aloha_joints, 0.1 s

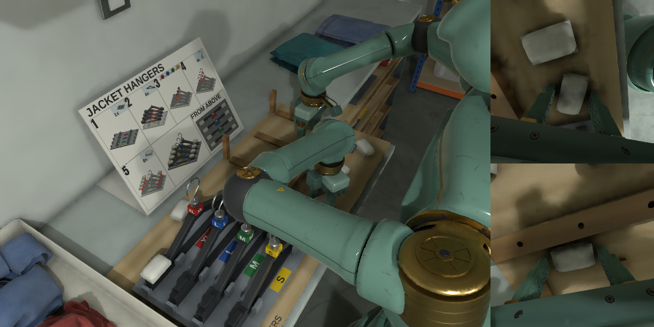R joints 89 55 -99 98 106 -87 -105, 490 -305 28, 0 0 -100, 7 100 0, 72. L joints 87 -4 -103 95 105 -95 14, 347 -92 25, 0 0 -100, -89 46 0, 50. Torso joints 288. Base. Camera 132 580 807, 40 -60 -69, -84 -54 -1
[1.514, -0.076, -1.796, 1.661, 1.829, -1.665, 0.237, 0.45, 1.550, 0.957, -1.736, 1.718, 1.858, -1.518, -1.841, 0.65, 0.288, 0.000, 0.000, 0.000]

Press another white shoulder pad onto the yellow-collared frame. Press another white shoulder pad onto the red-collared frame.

[1.514, -0.076, -1.796, 1.661, 1.831, -1.665, 0.237, 0.09, 1.550, 0.958, -1.735, 1.718, 1.859, -1.518, -1.842, 0.29, 0.288, 0.000, 0.000, 0.000]
